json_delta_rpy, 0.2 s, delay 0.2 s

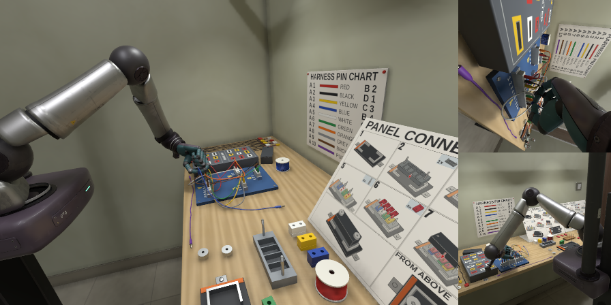R 458 231 69, 0 -83 -56, 100 0 0, 0, tips 18 41 106, 19 57 107, 6 45 63, -10 43 56, -22 42 51. Base. Camera 482 -495 405, 13 93 -35, 98 -18 -12

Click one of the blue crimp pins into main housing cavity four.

{"arm": {"position": {"x": 11.0, "y": 2.7, "z": -2.6}}}
